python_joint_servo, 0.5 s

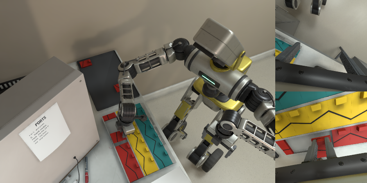R joints 70 31 -66 89 64 -103 71, 511 -163 57, 11 -9 -99, 34 94 -5, 21. L joints 102 60 -76 130 -70 104 -106, 309 209 197, 0 0 -100, 0 100 0, 110. Torso joints 297. Base. Camera 872 309 1176, -42 -44 -80, -72 69 1
right.servo_j([1.221, 0.534, -1.156, 1.553, 1.115, -1.791, 1.235])
right.gripper.move(0.021)
left.servo_j([1.773, 1.044, -1.332, 2.271, -1.219, 1.814, -1.859])
left.gripper.move(0.110)
torso.move(0.297)
base.move(0.000, 0.000, 0.000)

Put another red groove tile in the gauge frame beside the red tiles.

right.servo_j([1.188, 0.539, -1.164, 1.553, 1.090, -1.751, 1.233])
right.gripper.move(0.000)
